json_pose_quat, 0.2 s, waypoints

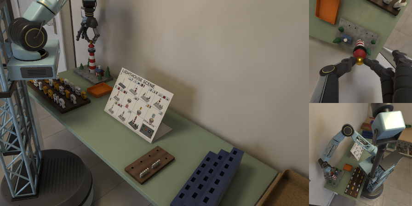R 363 600 282, 0 0 -100, -79 61 0, 19, tips 0 -25 176, 30 98 175, 0 18 178, -30 95 176. Base. Camera 331 -1312 951, 24 81 -54, 97 -24 8
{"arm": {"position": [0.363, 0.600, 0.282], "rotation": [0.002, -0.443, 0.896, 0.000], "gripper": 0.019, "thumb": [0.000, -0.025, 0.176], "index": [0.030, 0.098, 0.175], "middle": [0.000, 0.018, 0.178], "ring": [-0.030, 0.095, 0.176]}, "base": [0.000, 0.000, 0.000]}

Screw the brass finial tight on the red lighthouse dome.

{"arm": {"position": [0.362, 0.602, 0.283], "rotation": [0.002, -0.240, 0.971, 0.000], "gripper": 0.004, "thumb": [0.000, -0.014, 0.172], "middle": [0.000, 0.006, 0.173], "ring": [-0.030, 0.096, 0.176]}}
